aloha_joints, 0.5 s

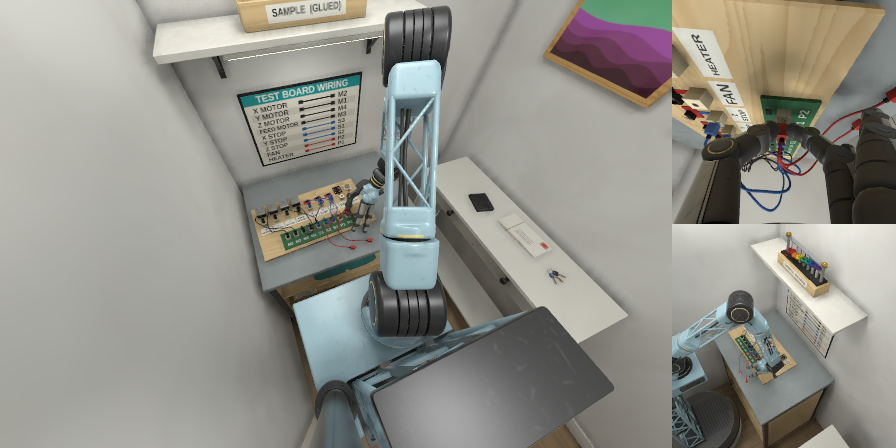R joints 21 46 -10 119 54 50 100, 539 -105 62, 0 58 -81, -100 -4 -3, 7, tips 0 -18 175, 30 107 171, 0 12 176, -30 95 177. Torso joints 613. Base. Camera 4 177 900, 50 -20 -84, -37 -93 0
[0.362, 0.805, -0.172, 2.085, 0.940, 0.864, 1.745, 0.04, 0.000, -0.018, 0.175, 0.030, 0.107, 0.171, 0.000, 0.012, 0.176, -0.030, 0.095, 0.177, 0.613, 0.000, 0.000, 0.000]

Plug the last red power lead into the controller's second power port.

[0.360, 0.807, -0.171, 2.083, 0.941, 0.862, 1.747, 0.00, 0.000, -0.005, 0.170, 0.030, 0.107, 0.171, 0.000, -0.005, 0.169, -0.030, 0.094, 0.177, 0.613, 0.000, 0.000, 0.000]
